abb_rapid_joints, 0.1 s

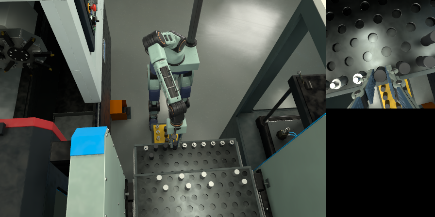R joints 43 43 54 84 -41 57 20, 646 -89 334, 26 -1 -97, -5 -100 -1, 24. Torso joints 455. Base. Camera 1144 -276 1723, -46 10 -88, 13 99 4
MoveAbsJ [43.0,43.0,54.0,84.3,-40.9,56.6,20.4], vmax, fine, tool0;
g_MoveTo 23.9;
Set_torso [455.1];
Set_base [0.0,0.0,0.0];

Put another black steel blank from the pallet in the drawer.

MoveAbsJ [42.9,43.1,53.7,84.6,-41.1,56.0,20.6], vmax, fine, tool0;
g_MoveTo 14.0;
Set_base [-0.3,0.0,0.0];
